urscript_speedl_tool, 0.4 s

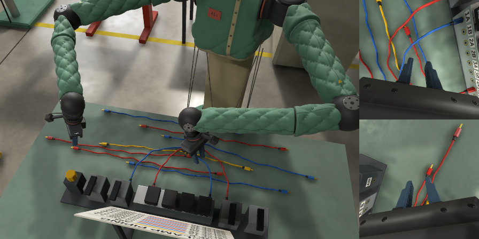R -437 1016 673, -23 97 -11, -41 0 91, 27. L 79 1016 586, 19 97 -18, -68 0 -73, 27. Base. Camera 1991, 0 79 61, 100 0 0

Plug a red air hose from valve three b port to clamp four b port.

speedl(in_tool([0.109, 0.152, 0.047, -0.18, 0.00, 0.64]), a=5) # right
rq_move(191) # right
speedl(in_tool([-0.126, -0.023, -0.013, 0.18, 0.01, -0.68]), a=5) # left
rq_move(193) # left
set_base([0.000, 0.000, 0.000])
